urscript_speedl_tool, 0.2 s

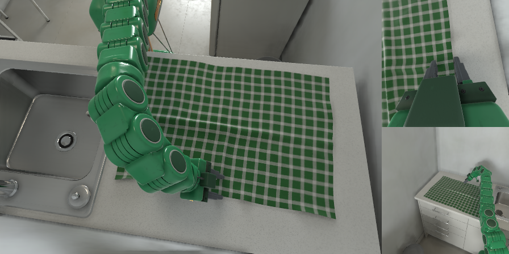R 44 610 55, 58 81 -8, -14 0 -99, 43. Camera 1564, -4 93 35, 100 5 0

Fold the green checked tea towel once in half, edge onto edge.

speedl(in_tool([0.032, 0.004, 0.054, 0.00, 0.21, 0.00]), a=5)
rq_move(138)
